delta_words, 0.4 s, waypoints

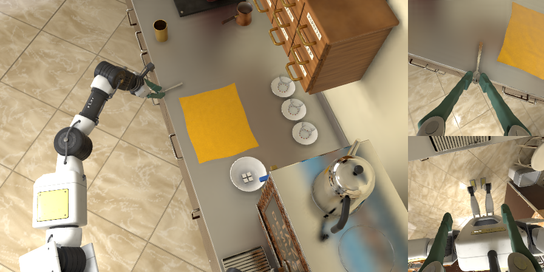R -20 1309 63, -34 93 -11, 31 0 -95, 124. L -192 1572 919, 49 84 25, 46 -1 -89, 18. Camera 1591, 0 91 41, 100 0 0

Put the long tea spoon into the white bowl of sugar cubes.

R right 0 L right 36 up 43 near 37 tipaway 1 ccw 1 tipright 1 close 18
